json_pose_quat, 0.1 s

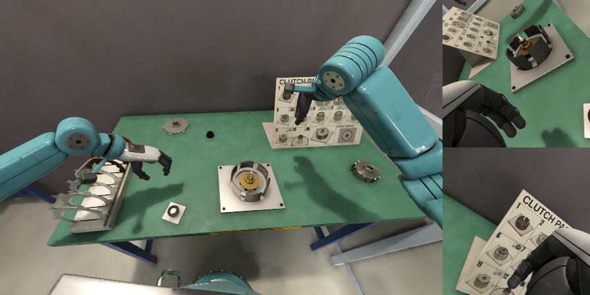R 557 -189 249, 4 -1 -100, 98 -17 4, 9, tips 15 30 125, 15 63 126, 6 44 74. L 394 244 116, 0 0 -100, -50 86 0, 42, tips 15 -19 125, 24 -76 125, 7 -75 125. Base. Camera 135 8 546, 67 7 -74, 10 -100 0
{"right": {"position": [0.557, -0.189, 0.249], "rotation": [0.018, 0.766, 0.643, 0.012], "gripper": 0.009, "thumb": [0.015, 0.030, 0.125], "index": [0.015, 0.063, 0.126], "middle": [0.006, 0.044, 0.074]}, "left": {"position": [0.394, 0.244, 0.116], "rotation": [0.001, 0.260, -0.966, 0.002], "gripper": 0.042, "thumb": [0.015, -0.019, 0.125], "index": [0.024, -0.076, 0.125], "middle": [0.007, -0.075, 0.125]}, "base": [0.000, 0.000, 0.000]}

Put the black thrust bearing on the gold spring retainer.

{"right": {"position": [0.557, -0.190, 0.248], "rotation": [0.018, 0.766, 0.643, 0.013]}, "left": {"position": [0.394, 0.244, 0.115], "rotation": [0.002, 0.260, -0.966, 0.001], "middle": [0.006, -0.076, 0.125]}, "base": [-0.001, -0.021, 0.089]}
